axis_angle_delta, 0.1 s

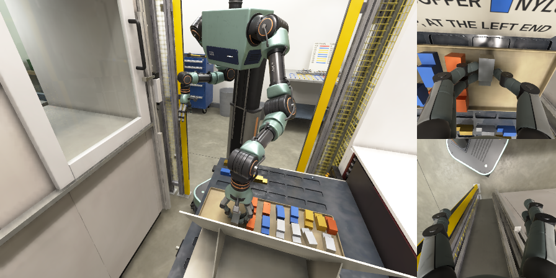R 207 -222 115, 0 0 -100, 85 52 0, 126, tips 0 -75 146, 12 74 147, -12 74 147. L 469 487 42, 0 0 -100, 55 -84 0, 26, tips 0 21 145, 12 -21 147, -12 -22 146. Base. Camera 833 766 620, -55 -66 -51, -78 63 2

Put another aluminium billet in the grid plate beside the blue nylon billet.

right position: 0.0 0.0 0.0; rotation: 0.24 -0.97 0.02 0.1; thumb: 0.0 0.0 0.0; index: 0.0 0.0 0.0; middle: 0.0 0.0 0.0
left position: 0.0 0.0 0.0; gripper: 2.1; thumb: 0.0 -0.2 0.0; index: 0.0 0.4 0.0; middle: 0.0 0.4 0.0
base: 0.0 0.0 0.0
